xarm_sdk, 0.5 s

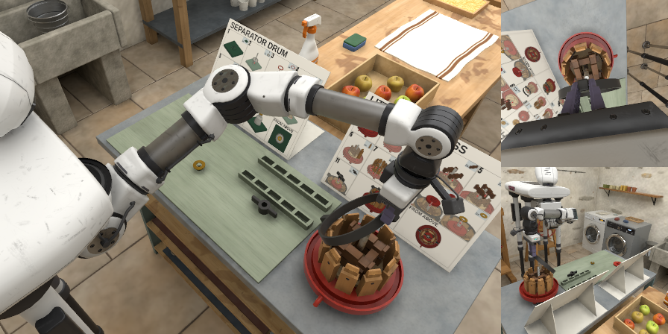R 667 -389 296, 0 2 -100, -100 3 0, 18. Base. Camera 157 -489 931, 48 45 -75, 70 -71 2
arm.set_servo_cartesian([667.1, -389.2, 296.0, -180.0, 0.9, -91.7])
arm.set_gripper_position(137)
base.move(0.0, 0.0, 0.0)

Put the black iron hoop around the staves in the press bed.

arm.set_servo_cartesian([665.1, -439.7, 241.3, -179.9, 0.2, -91.7])
arm.set_gripper_position(61)
base.move(-0.1, -0.1, 0.0)
